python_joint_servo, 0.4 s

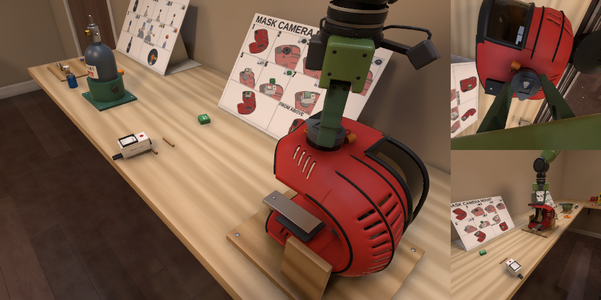R joints 16 34 108 1 39 69, 776 -206 229, 0 1 -100, -100 -8 0, 51. Torso joints 654. Camera 382 -217 462, 74 32 -59, 40 -92 1
arm.servo_j([0.282, 0.590, 1.878, 0.009, 0.675, 1.200])
arm.gripper.move(0.051)
torso.move(0.654)

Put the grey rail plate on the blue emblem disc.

arm.servo_j([0.282, 0.585, 1.876, 0.008, 0.674, 1.192])
arm.gripper.move(0.041)
